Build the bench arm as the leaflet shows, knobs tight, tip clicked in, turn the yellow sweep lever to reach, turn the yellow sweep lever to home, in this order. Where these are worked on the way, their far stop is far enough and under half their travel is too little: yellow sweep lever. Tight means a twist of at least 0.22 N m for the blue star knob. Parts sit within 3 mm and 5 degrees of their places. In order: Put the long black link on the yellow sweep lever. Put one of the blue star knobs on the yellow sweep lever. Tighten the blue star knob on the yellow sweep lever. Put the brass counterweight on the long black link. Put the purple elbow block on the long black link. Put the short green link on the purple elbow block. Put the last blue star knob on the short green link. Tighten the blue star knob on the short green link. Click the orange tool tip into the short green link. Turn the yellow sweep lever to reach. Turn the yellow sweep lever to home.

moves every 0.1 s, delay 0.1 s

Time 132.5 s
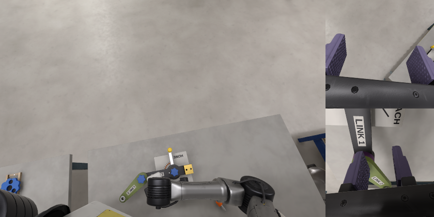C568 R499679232493600496551500414037e586640228 L406529308545562564570520431094e342546226 E520569

R550517482493461506500e553466495
R551517481492461505500e546465495
R551518481492461505500e539466496
R552517482492461504500e531467499
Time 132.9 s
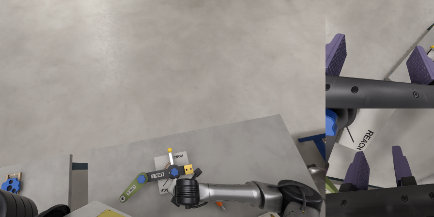C568 R520686224491598481589499454037e606626226 L406529308545563564570520431094e342546226 E520569

R552517482491461502500
R552517482491461500500
R553517482491460499500
R554516483491461498500e513489489
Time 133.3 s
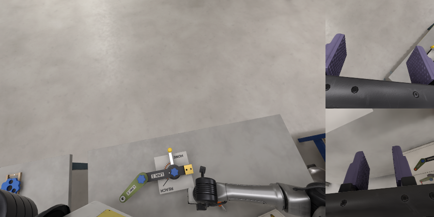C568 R542694216503594466600500510037e615615225 L406529308545563564570520431094e342545226 E520569

R554517484491462497500e512497479
R554522482493466496500e512501471
R552526484495473497500e510500474
R538526488497483498500e505503478
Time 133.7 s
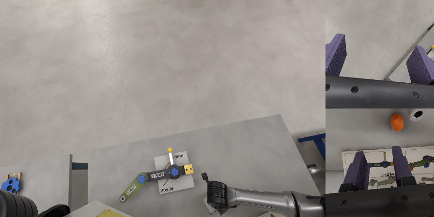C568 R564702209525590463582500557037e620614215 L406529308545562564570520431094e342545226 E520569

R522523494499492499500e501507483
R508514497e499506489
Re499503496
R500500500500500499500
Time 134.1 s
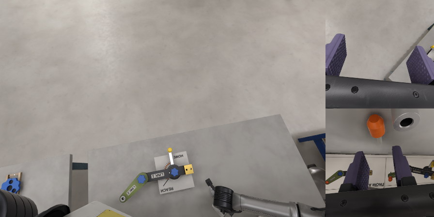C568 R573710206530588465575500566037e620616210 L406529308545563564570520431094e342545226 E520569

hold
R499500501500500500500
R500502500
R503512497500501500500
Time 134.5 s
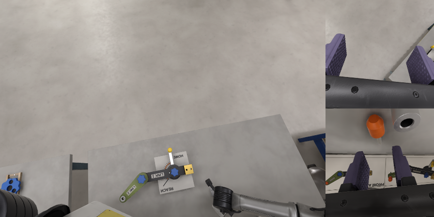C568 R573710206531588465575500566037e620616211 L406529308545563564570520431094e342545226 E520569

R504524494500502500483
R503528495
R501523499
R500513501
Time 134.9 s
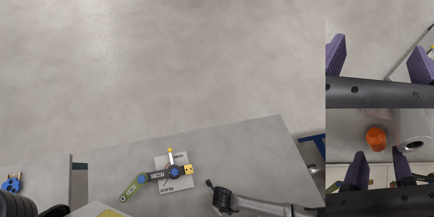C568 R574719205530588464576500565037e616621210 L406529308545563564570520431094e342545226 E520569

hold
hold
R500500500500500500490
R500500500
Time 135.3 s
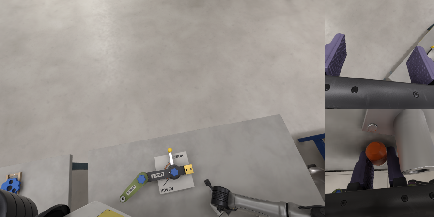C568 R574721205530588464576500565023e616622210 L406529308545563564570520431094e342545226 E520569

hold
hold
R501497493500508500500
R502494487500517500500
R503498484500519500500
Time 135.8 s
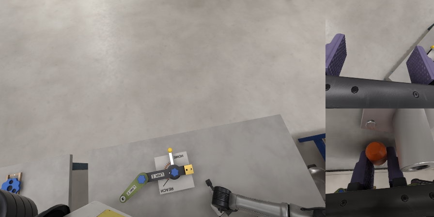C568 R574720202526588461583500555022e618621207 L406529308545563564570520431094e342545226 E520569

R502504488500515500514
R500505494500509500500
R500502498
hold
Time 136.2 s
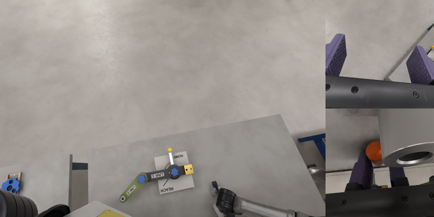C568 R575721199520588457591500542036e619620203 L406529308545562564570520431094e342545226 E520569

hold
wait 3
R497500507
R493500513
R492500515
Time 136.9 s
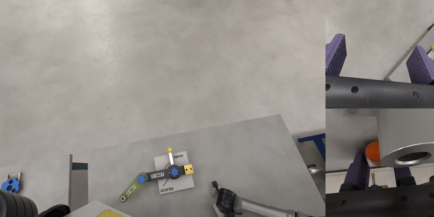C568 R574721201520588457590500543036e618621205 L406529308545563564570520431094e342545226 E520569

R495500510
R498500505
R499500502
hold
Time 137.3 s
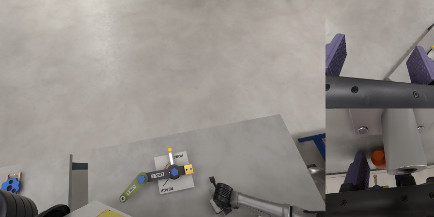C568 R572721204520588457590500543036e617622207 L406529308545563564570520431094e342545226 E520569

R500500500500500500476
hold
hold
hold
hold
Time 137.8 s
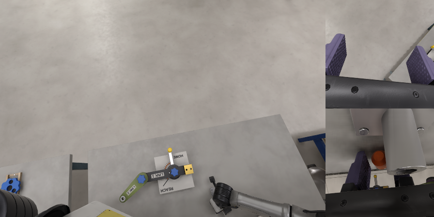C568 R572721205520588457590500543024e617622207 L406529308545563564570520431094e342545226 E520569

hold
hold
hold
R502489503
R502476506500499500500e510485502
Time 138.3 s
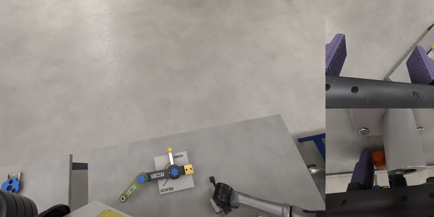C568 R572720205520588457590500543022e618621207 L406529308545563564570520431094e342545226 E520569

R496463512502496501500e512481505
R485457516504492503500e510483507
R469457518508483506500e503491512
R456461519512475508500e494500519
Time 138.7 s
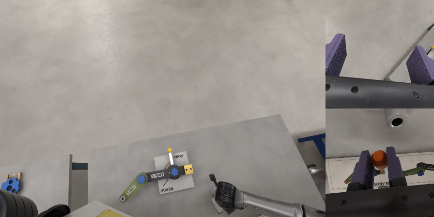C568 R566703211521592466584501554022e621614210 L406529308545562564570520431094e342545226 E520569

R450470518513469511500e488506524
R449476517513467514500e486508526
R449480515512466517500e485507526
R448482513510466518500e484506528
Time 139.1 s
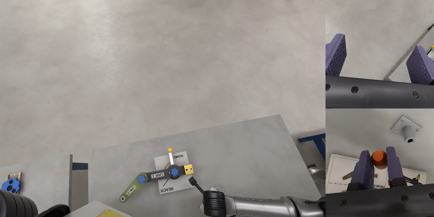C568 R545692218512599492551500586022e616617220 L406529308545563564570520431094e342545226 E520569

R448483512507466519500e484506524
R447483510505465520500e485507519
R447482508502466520500e483504523
R447482507500466520500e482504523
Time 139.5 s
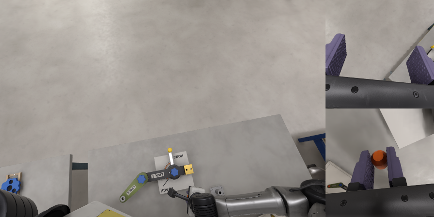C568 R523685222486599500503501600022e609619230 L406529308545563564570520431094e342545226 E520569

R447481506497466521500e478499531
R448481503494466520500
R449479502492466519500
R449479500490466518500
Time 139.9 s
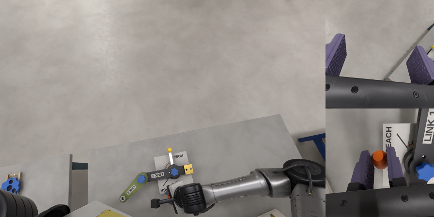C568 R502677224463591480454501589022e597617247 L406529308545563564570520431094e342545226 E520569

R450478498488466517500
R452478497486466515500e443478549
R453477497484466513500e444496530
R452476495482466511500e442511516
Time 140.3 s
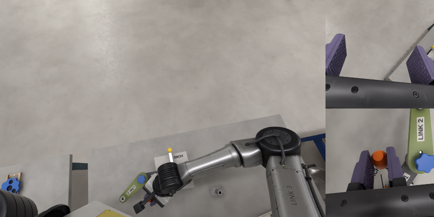C568 R482668223463575446417500556022e575611266 L406529308545562564570520431094e342545226 E520569

R451474493481466509500e434516510
R451474494481467507500
R453479495484473504500
R459488495488481502500
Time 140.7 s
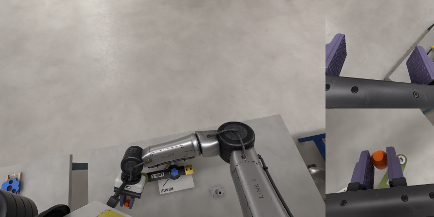C568 R462658221489554417401500514022e547616269 L406529308545563564570520431094e342545226 E520569

R474502497493488501500
R490516499496493500500
R502524501498496500500
R506525501499498500500e501514489
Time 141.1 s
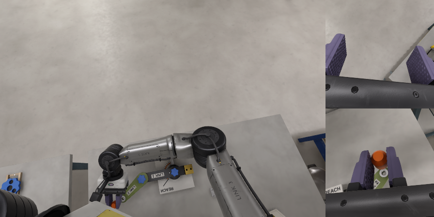C568 R455662220500547412400500501022e535621265 L406529308545563564570520431094e342545226 E520569

R505516501e503511492
R503506500
hold
hold
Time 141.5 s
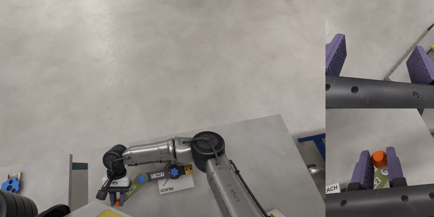C568 R456666221500547412400500500022e535624263 L406529308545562564570520431094e342546226 E520569

R499504500
R499508501
R500509501
R500508500
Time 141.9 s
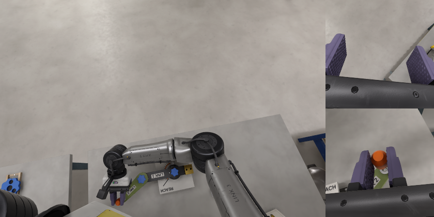C568 R456669221500547412400500500022e535625263 L406529308545563564570520431094e342546226 E520569

R500509500
R500511500
R500512500
R500511500e499509492
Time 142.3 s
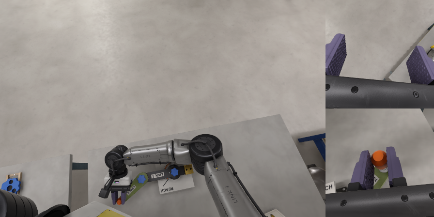C568 R456673221500547412400500500022e534626261 L406529308545563564570520431094e342546226 E520569

R500507500
hold
hold
hold
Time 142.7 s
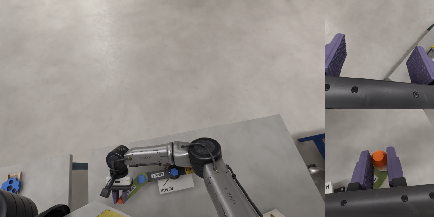C568 R456675221500547412400500500022e534628259 L406529308545563564570520431094e342546226 E520569

R500507500
R500514500
R500515500
R500511501
R500507500
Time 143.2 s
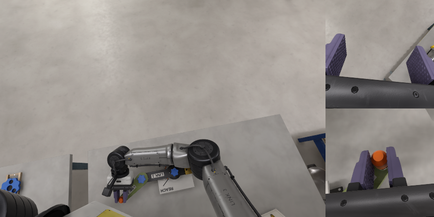C568 R456680221500547412400500500022e533630257 L406529308545563564570520431094e342546226 E520569

R500505500e500506494
R500504501e500506494
hold
hold
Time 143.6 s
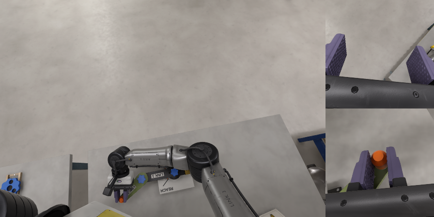C568 R456681221500546411400500500022e533632256 L406530308545563564570520431094e342546226 E520569

R500501501
R500499501
hold
hold
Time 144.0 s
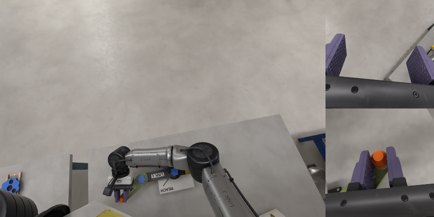C568 R456681221500547412400500500022e533632256 L406529308545563564570520431094e342546226 E520569

R500499501500500500514
R500499501500500500512
hold
hold
hold
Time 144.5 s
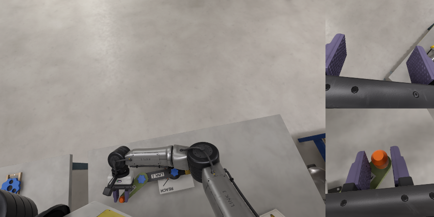C568 R456680221500547412400500500034e533632256 L406529308545563564570520431094e342546226 E520569

hold
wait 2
R500487500
R501475501500501500516
R507471508502506500500
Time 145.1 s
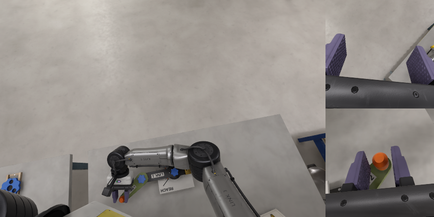C568 R456675221500547412400500500034e535630258 L406529308545563564570520431094e342546226 E520569

R513474514503513500500
R518481520505523499500
R519489523507531498500
R518495523508535497500
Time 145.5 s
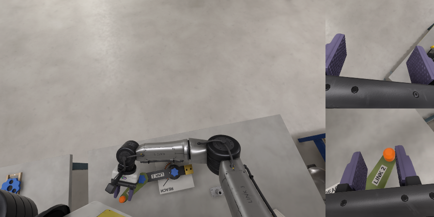C568 R463667228475554420405500530050e554626261 L406529308545562564570520431094e342546226 E520569

R517498523508536496500
R516499523508537495500
R517500523507538494500
R518501523506538493500
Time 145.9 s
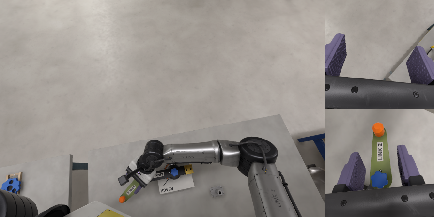C568 R470667238443565450434500575050e576622257 L406529308545562564570520431094e342546226 E520569

R518502523505537492500
R519502524504537492500
R520503524503537491500
R521504523501538490500
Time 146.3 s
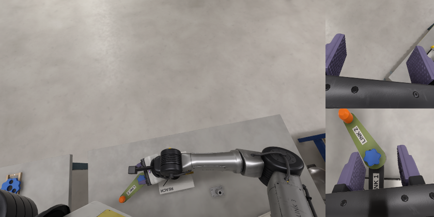C568 R478667248435575487481500598050e589625247 L406530308545562564570520431094e342546226 E520569

R521504523500538490500
R522505523499538491500
R523506523498538490500
R523507522497537490500e494519479
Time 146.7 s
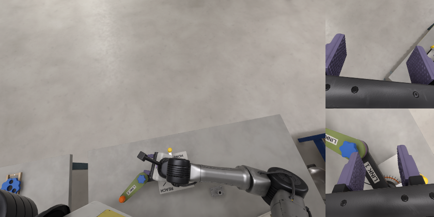C568 R487669258447583519535501594050e592634232 L406530308545562564570520431094e342546226 E520569

R522507521496537491500e491516484
R523509520494538492500
R523511519493538492500
R522514518492537493500
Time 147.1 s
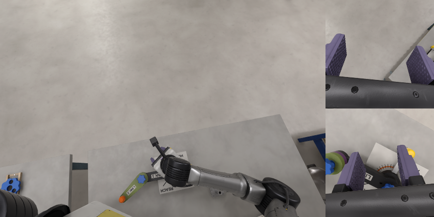C568 R497672266472590534578501562050e587640226 L406529308545563564570520431094e342546226 E520569

R521516516491537495500
R520521514491536496500e484512493
R518527513491534497500e487508497
R514534511493526498500e492504501
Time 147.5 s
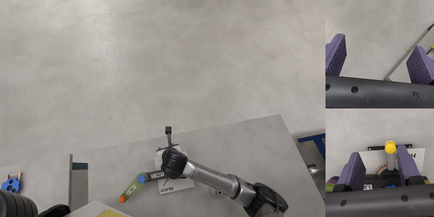C568 R506680272494595531599501516050e582645223 L406529308545563564570520431094e342545226 E520569

R510539507496517499470e496501502
R505534503498508499500e499499503
R502524500499502500461e500498504
R500512500500500500500e501498503
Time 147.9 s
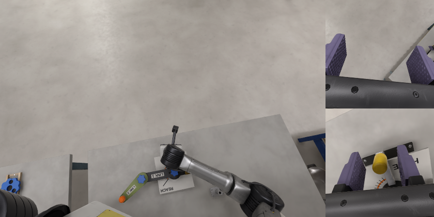C568 R508694274500596527600500500050e581645224 L406529308545563564570520431094e342546226 E520569

hold
R500500500
hold
hold
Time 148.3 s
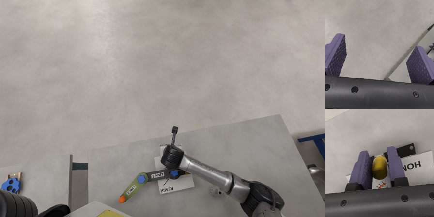C568 R508695274500596528600500500021e581645224 L406529308545563564570520431094e342546226 E520569

hold
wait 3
R495500498500493500500
R488500496500486500500
R479500493500478500500
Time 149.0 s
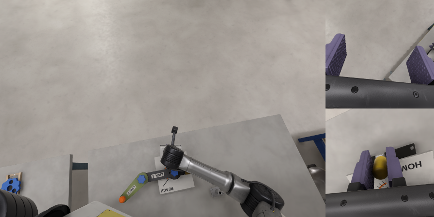C568 R507695274499596528600500505021e580644225 L406529308545562564570520431094e342546226 E520569

R475500489499473500500
R474500485499470500500
R475500482500470500500
R477500479500469500500
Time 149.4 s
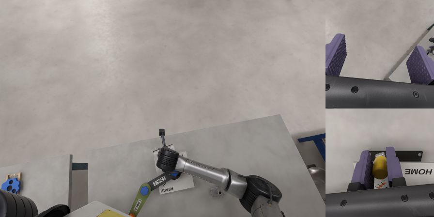C568 R497695270488596525590500544021e579642231 L406529308545562564570520431094e342546226 E520569

R479500476500469500500
R482500474499469500500
R485500472499469500500e499491516
R489500470499469500500e500490516
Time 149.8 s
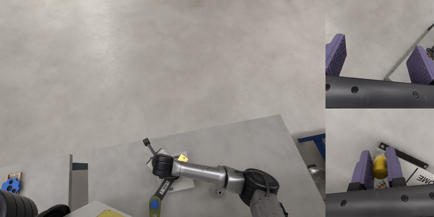C568 R488695260478596517561500579021e578639237 L406529308545563564570520431094e342546226 E520569

R492500469499469500500e500490514
R496500468499469500500e501490513
R499500468500469500500
R504500469500469499500
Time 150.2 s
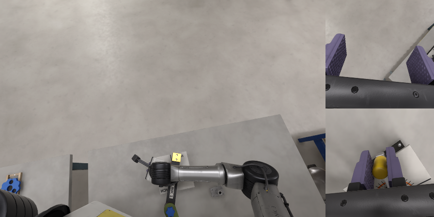C568 R485695248472596506520500598021e578635243 L406529308545563564570520431094e342546226 E520569

R507500469500469499500
R511500470500469499500
R514500472500469499500
R516500475500470499500e501483517
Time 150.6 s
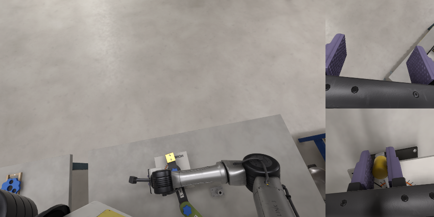C568 R487695236473596493474499597021e579630249 L406529308545563564570520431094e342545226 E520569

R517500479500473499500e501483517
R516500485500479499500
R513500489500484499500
R511500493500489499500
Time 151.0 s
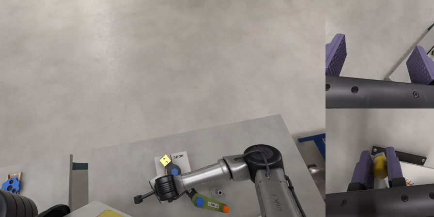C568 R493695227477596484442500581021e579624254 L406529308545563564570520431094e342545226 E520569

R508500496500493499500
R505500499500497499500
hold
R503500501
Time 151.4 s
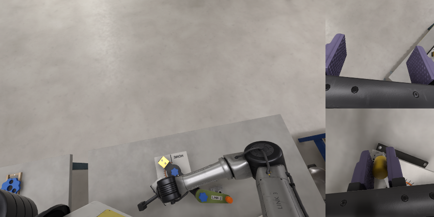C568 R495695225479596482434500575021e579623255 L406529308545563564570520431094e342545226 E520569

hold
R502500502
R498500505500507499500
R493500510500513499500
R488500516500520500500
R486500521500525500500
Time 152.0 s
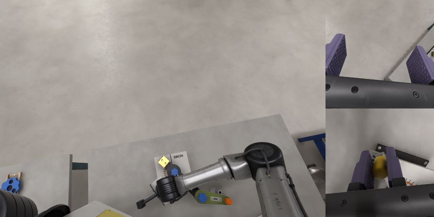C568 R493695227477596484443500582021e579626253 L406529308545563564570520431094e342545226 E520569

R486500525501528500500
R487500527501530500500e499513487
R490500529500530500500
R493500530500530500500
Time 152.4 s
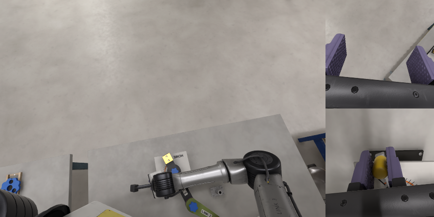C568 R487695237473596494480500598021e578632247 L406529308545563564570520431094e342545226 E520569

R496500530500530500500
R499500530500530500500
R502500530500529500500
R505500530500529500500
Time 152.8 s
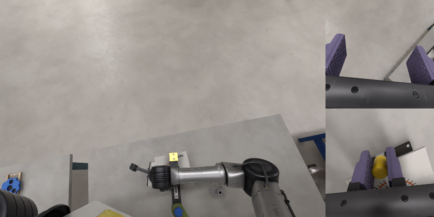C568 R485695248473596506523500597021e578637241 L406529308545563564570520431094e342545226 E520569

R508500529500530500500
R511500528500530500500e501506489
R514500526500529500500e502505490
R516500524500529500500e502506489
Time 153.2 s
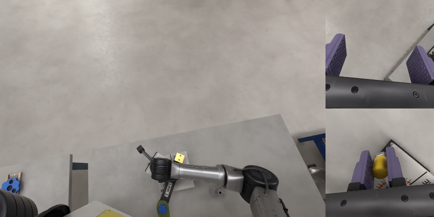C568 R488695260478596517561500579021e578640236 L406529308545563564570520431094e342546226 E520569

R518500522500529500500
R520500520500529500500
R522500518501529500500
R524500515501528500500
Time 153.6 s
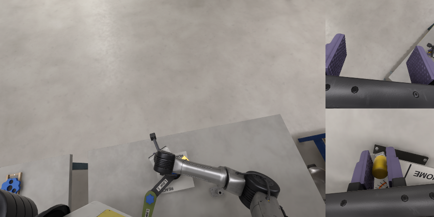C568 R496695269487596524589500546021e579643230 L406529308545563564570520431094e342545226 E520569

R523500512500526500500
R522500509500523500500
R518500506500518500500
R513500504500513500500
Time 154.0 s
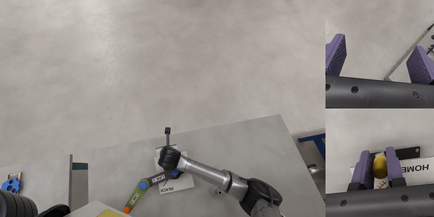C568 R505695273497596527599500510021e580645225 L406529308545563564570520431094e342546226 E520569

R509500503500509500500e503499498
R507500502500507500500e503498500
hold
hold
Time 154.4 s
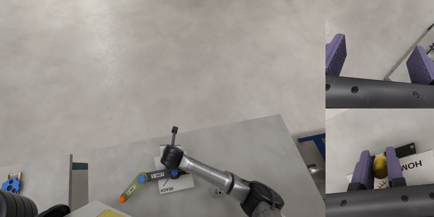C568 R508695274500596527600500498021e581645224 L406529308545563564570520431094e342546226 E520569

hold
R503500501500501500530
hold
hold
hold
